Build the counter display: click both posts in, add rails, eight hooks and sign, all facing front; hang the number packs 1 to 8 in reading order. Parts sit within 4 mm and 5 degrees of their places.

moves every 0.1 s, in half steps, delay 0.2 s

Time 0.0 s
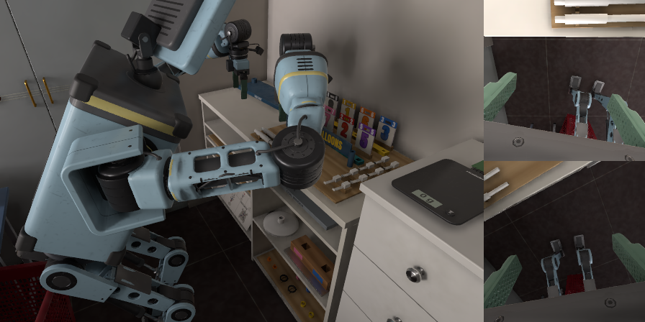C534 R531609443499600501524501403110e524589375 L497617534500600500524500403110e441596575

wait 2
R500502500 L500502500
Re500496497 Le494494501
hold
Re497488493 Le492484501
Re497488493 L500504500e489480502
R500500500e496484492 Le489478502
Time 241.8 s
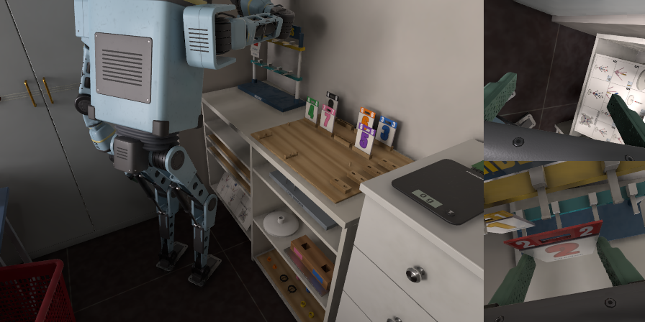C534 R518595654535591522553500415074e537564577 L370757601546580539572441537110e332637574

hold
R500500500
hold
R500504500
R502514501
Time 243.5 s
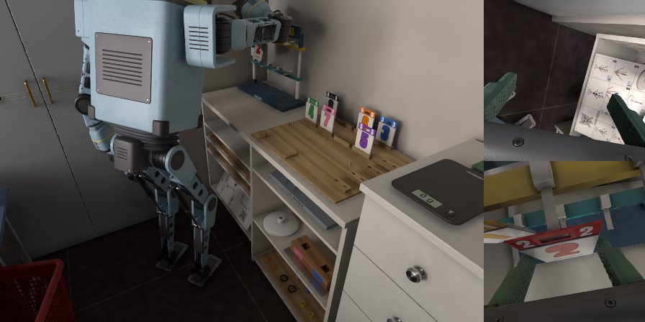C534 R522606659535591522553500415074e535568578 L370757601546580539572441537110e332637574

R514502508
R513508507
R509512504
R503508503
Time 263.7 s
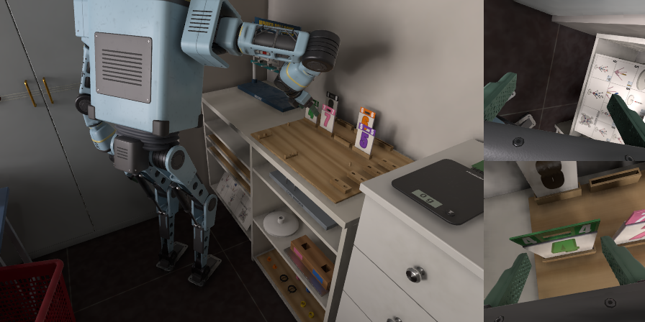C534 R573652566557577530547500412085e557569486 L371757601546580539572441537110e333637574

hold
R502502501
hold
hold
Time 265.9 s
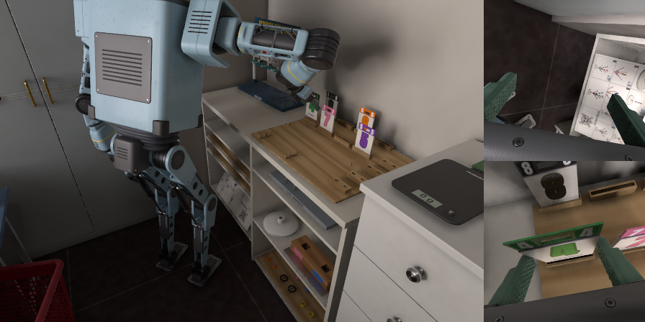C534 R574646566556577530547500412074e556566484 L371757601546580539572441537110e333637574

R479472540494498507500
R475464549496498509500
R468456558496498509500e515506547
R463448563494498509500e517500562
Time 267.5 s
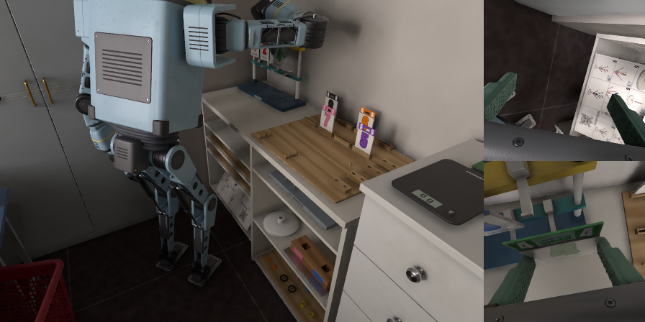C534 R540602618536590523553500415074e559563541 L371757601546580539572441537110e333637574

R480472528499500502500
R486480521498500501500
R489486518
R494494509499500502500
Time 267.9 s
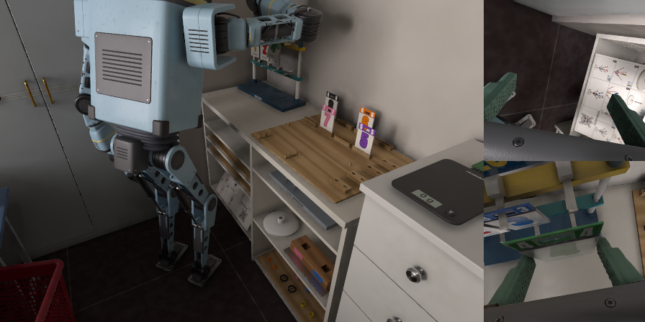C534 R536596625535591522553500415074e557561548 L370757601546580539572441537110e333637574

hold
hold
R500500500
R500500500
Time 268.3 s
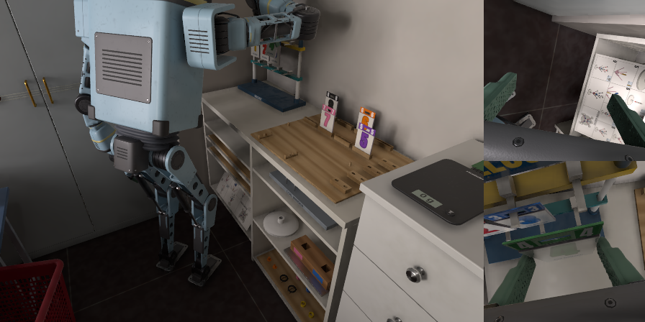C534 R535595626534592522553500415074e556560551 L370757601546580539572441537110e333637574

R505510497
R511522490
R515532483
R517538482502498499500
R517538484
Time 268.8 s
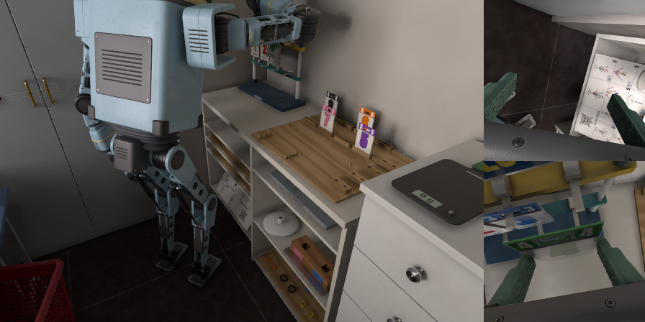C534 R536597625534592521553500415074e556561549 L370757601546580539572441537110e333637574

R516534486
R516522494
R515512500
R514506504
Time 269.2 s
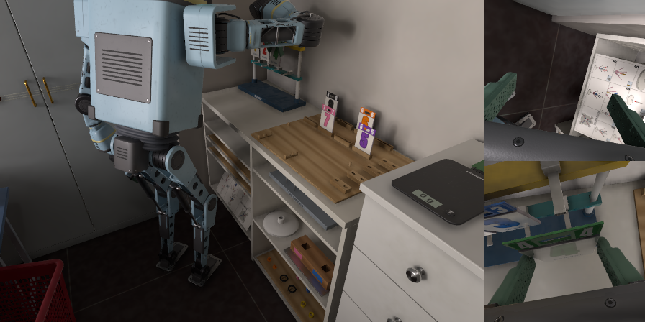C534 R540606622534591523554501416074e559566543 L371757601546580539572441537110e333637574

R514504508
R514500508
R514500510
R514500510
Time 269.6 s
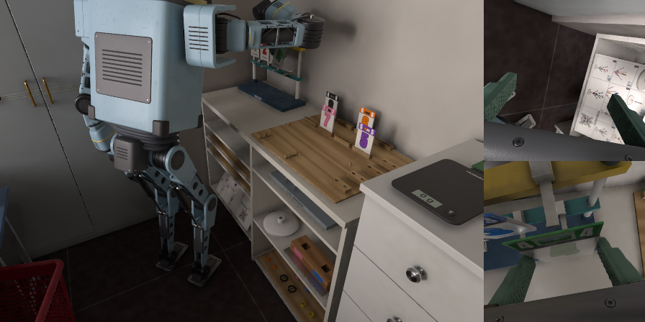C534 R543607623534591523554501416074e559566542 L371757601546580539572441537110e333637574

R512500509
R513500507e500492500
R514502508
R511506507
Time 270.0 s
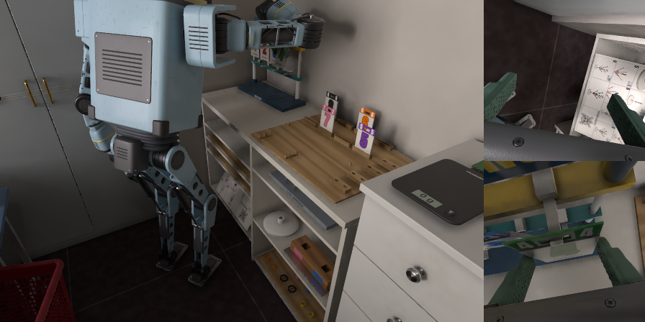C534 R546607625534591523554501416074e558566543 L370757601546580539572441537110e333637574

R507514504
hold
R502502501
hold
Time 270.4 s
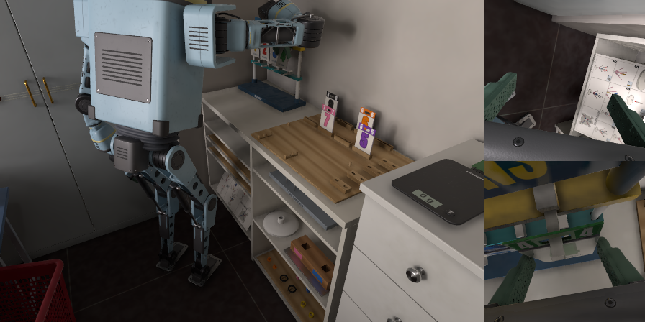C534 R549609626534591523554501416074e558566543 L371757601546580539572441537110e333637574

hold
R500500500500500500514
R500500500500500500511
hold
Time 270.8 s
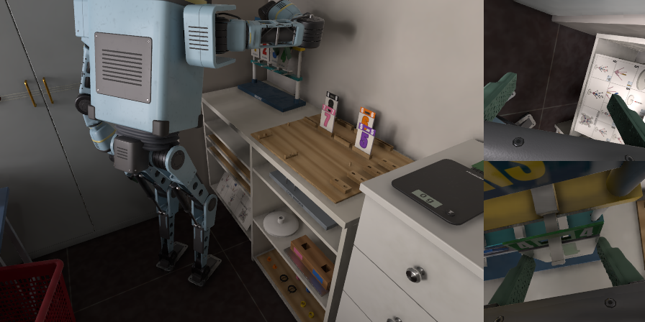C534 R549609626534591523554501416074e558566543 L371757601546580539572441537110e333637574

hold
hold
hold
R498498499
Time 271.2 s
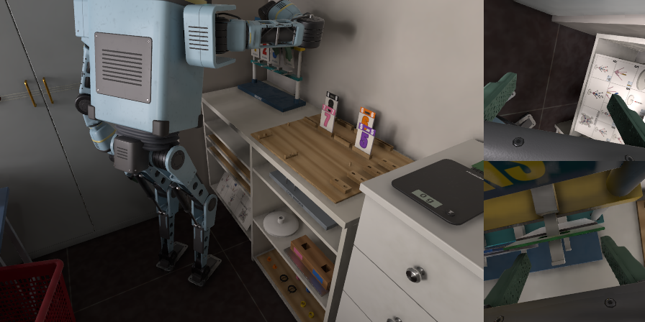C534 R549609626534591523554501416085e558566543 L371757601546580539572441537110e333637574

R495488497
R491478496
R489470493
R488468491
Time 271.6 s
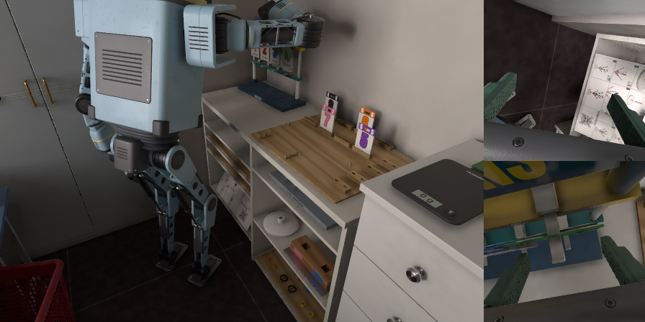C534 R548608626534591523554501416085e558566543 L371757601546580539572441537110e333637574

R496478482
R505492472
R517502459
R524510448
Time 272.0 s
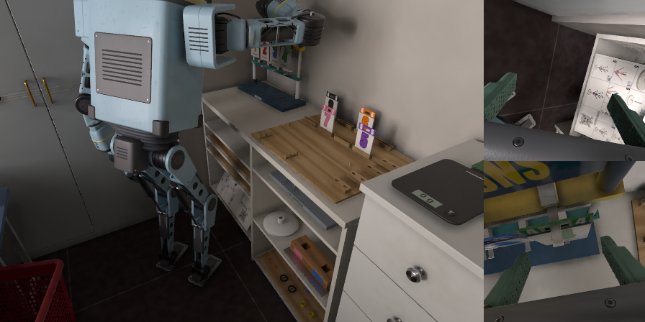C534 R546602622534591523554501416085e559564540 L370757601546580539572441537110e333637574

R531516436
R536522427
R540524417
R544526412
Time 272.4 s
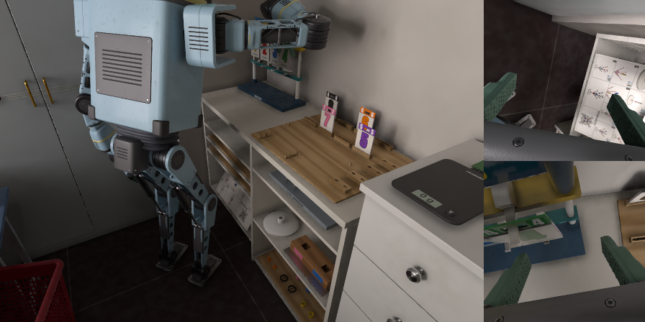C534 R551604612534591523554501416085e562564530 L371757601546580539572441537110e333637574

R546528411501500498500
R544530410
R544528412
R544528412500502500500
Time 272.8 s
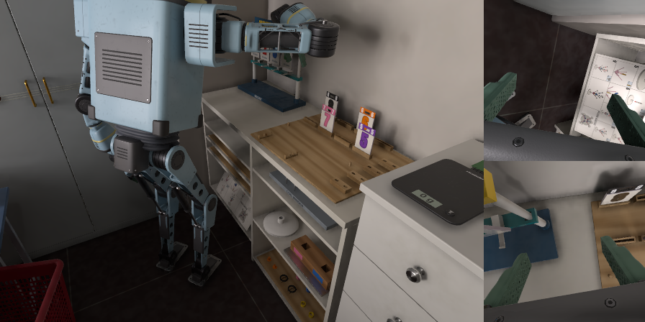C534 R562610591535591523554501416085e562565501 L371757601546580539572441537110e333637574

R544528410
R544530410
R542530412501500498500e459482413
R540530411503500497500
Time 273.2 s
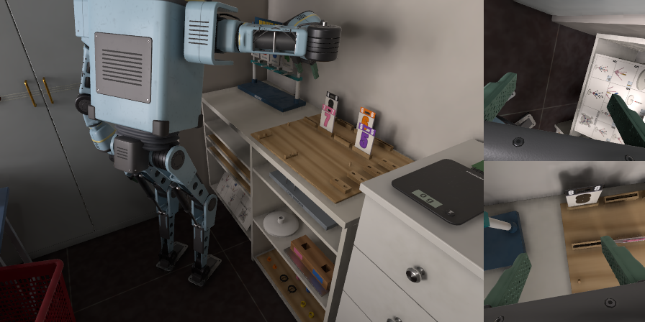C534 R570616574536590523553501415085e557562485 L371757601546580539572441537110e333637574

R536530410505502497500
R533530407503502497500
R531530407503500495500
R529528406505502495500e441480439
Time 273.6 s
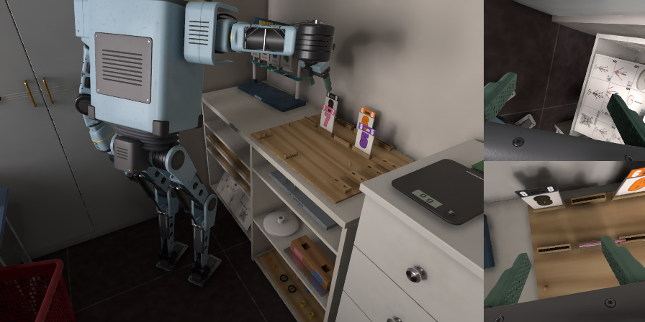C534 R579622554538589525553502415085e546557466 L371757601546580539572441537110e333637574

R531528407506502493500e443486448
R533528407506504491500e447486457
R533530407504504491500e451488465
R534528408505504489500e456492470
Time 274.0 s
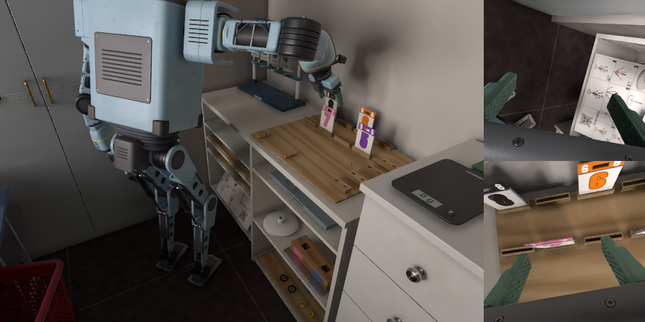C534 R586629533542586528552503414085e534552453 L371757602546580539572441537110e333637574

R536528408505504487500e461498473
R537528413504504486500e470504480
R535532422503504490500e481510487
R533534436504504493500
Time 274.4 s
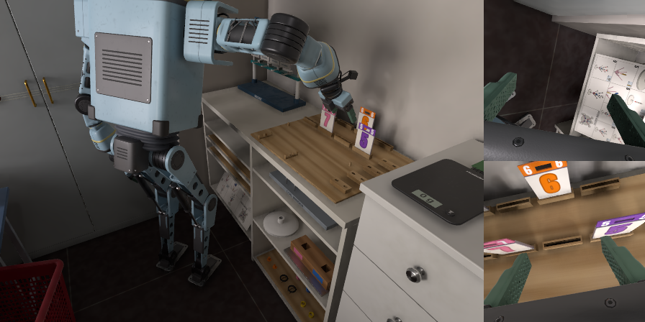C534 R594635513550581530549502413085e524551446 L370757601546580539572441537110e333637574

R533530455504504493500
R529530475
R525528492
R518522503499500498500
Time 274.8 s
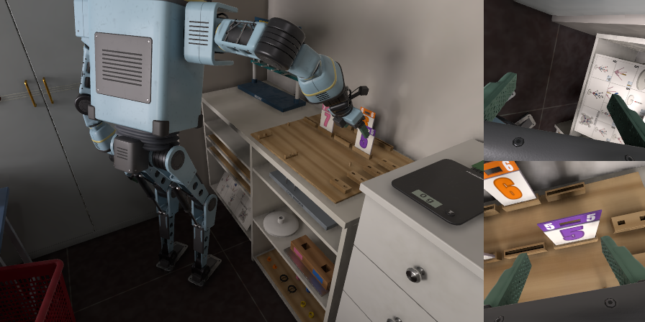C534 R601642499556577531547501412085e522554445 L371757601546580539572441537110e333637574

R509512504
hold
hold
hold
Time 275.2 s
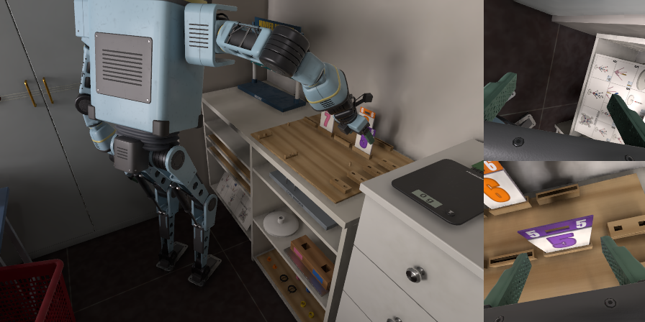C534 R605647498558576531547500412085e525558446 L371757601546580539572441537110e333637574

hold
hold
hold
hold
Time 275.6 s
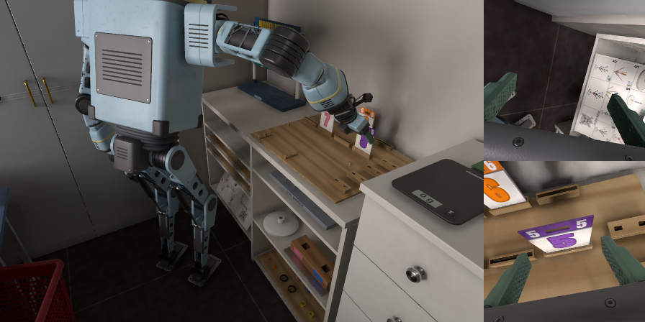C534 R605647498558576531547500411085e525558446 L370757601546580539572441537110e333637574

hold
hold
R503508503
R509516504502500501500
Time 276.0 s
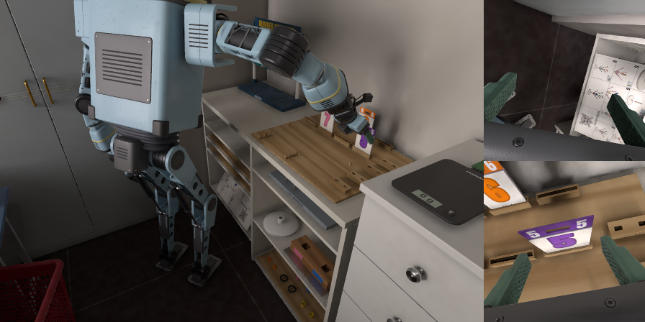C534 R605647498558576531546500411085e525558446 L370757601546580539572441537110e333637574

R513520507
R513520505
R511516507
R507512504
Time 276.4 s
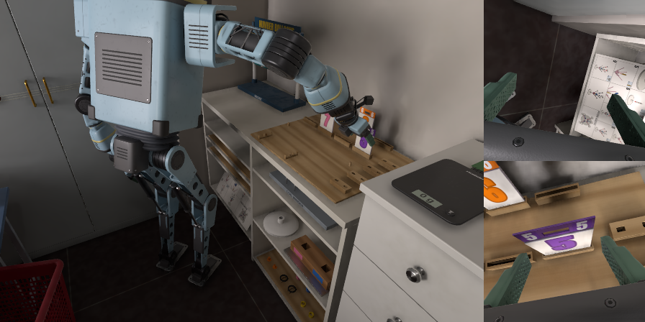C534 R607650499557576531546501411085e528561448 L371757601546580539572441537110e333637574

R505510503
R507508504
hold
R500502500499502502500
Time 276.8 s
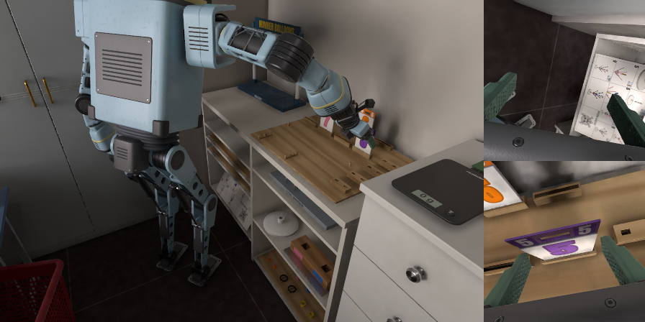C534 R609653500557576531546501411085e529563449 L371757601546580539572441537110e333637574

hold
R500500500500500500500
R500500500500500500460
R500500500500500500460
